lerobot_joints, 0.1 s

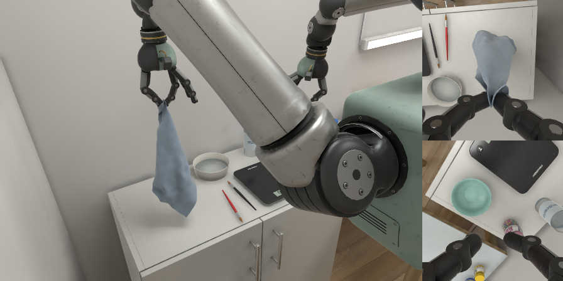R joints 135 33 -119 109 -73 27 121, 529 -175 1114, 14 0 -99, 75 66 10, 21, tips 0 -20 145, 23 102 129, 0 19 146, -23 102 129. L joints 150 28 -143 85 -81 51 28, 547 308 1220, 1 -1 -100, 15 99 0, 0, tips 0 9 145, 23 -77 145, 0 -7 147, -23 -78 145. Torso joints 728. Camera -175 542 1510, 78 -39 -49, -48 -88 -5
{"right_j1.pos": 135.2, "right_j2.pos": 32.6, "right_j3.pos": -119.4, "right_j4.pos": 108.5, "right_j5.pos": -72.6, "right_j6.pos": 26.8, "right_j7.pos": 121.0, "right_grip.pos": 17, "right_thumb_x.pos": 0.0, "right_thumb_y.pos": -20.0, "right_thumb_z.pos": 145.0, "right_index_x.pos": 23.0, "right_index_y.pos": 102.5, "right_index_z.pos": 128.9, "right_middle_x.pos": 0.0, "right_middle_y.pos": 18.5, "right_middle_z.pos": 146.1, "right_ring_x.pos": -23.0, "right_ring_y.pos": 102.4, "right_ring_z.pos": 129.0, "left_j1.pos": 150.4, "left_j2.pos": 27.8, "left_j3.pos": -143.3, "left_j4.pos": 85.3, "left_j5.pos": -80.6, "left_j6.pos": 51.0, "left_j7.pos": 28.1, "left_grip.pos": 0, "left_thumb_x.pos": 0.0, "left_thumb_y.pos": 9.0, "left_thumb_z.pos": 144.8, "left_index_x.pos": 23.0, "left_index_y.pos": -77.0, "left_index_z.pos": 144.8, "left_middle_x.pos": 0.0, "left_middle_y.pos": -7.0, "left_middle_z.pos": 146.9, "left_ring_x.pos": -23.0, "left_ring_y.pos": -77.6, "left_ring_z.pos": 145.4, "t1.pos": 727.8}

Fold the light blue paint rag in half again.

{"right_j1.pos": 135.2, "right_j2.pos": 32.6, "right_j3.pos": -119.4, "right_j4.pos": 108.5, "right_j5.pos": -72.6, "right_j6.pos": 26.8, "right_j7.pos": 121.0, "right_grip.pos": 16, "right_thumb_x.pos": 0.0, "right_thumb_y.pos": -19.6, "right_thumb_z.pos": 144.9, "right_index_x.pos": 23.0, "right_index_y.pos": 102.5, "right_index_z.pos": 128.8, "right_middle_x.pos": 0.0, "right_middle_y.pos": 17.9, "right_middle_z.pos": 146.0, "right_ring_x.pos": -23.0, "right_ring_y.pos": 102.5, "right_ring_z.pos": 128.8, "left_j1.pos": 150.4, "left_j2.pos": 27.8, "left_j3.pos": -143.3, "left_j4.pos": 85.3, "left_j5.pos": -80.6, "left_j6.pos": 51.0, "left_j7.pos": 28.1, "left_grip.pos": 0, "left_thumb_x.pos": 0.0, "left_thumb_y.pos": -7.8, "left_thumb_z.pos": 136.4, "left_index_x.pos": 23.0, "left_index_y.pos": -77.8, "left_index_z.pos": 144.4, "left_middle_x.pos": 0.0, "left_middle_y.pos": 19.1, "left_middle_z.pos": 132.1, "left_ring_x.pos": -23.0, "left_ring_y.pos": -77.4, "left_ring_z.pos": 145.4, "t1.pos": 727.8}
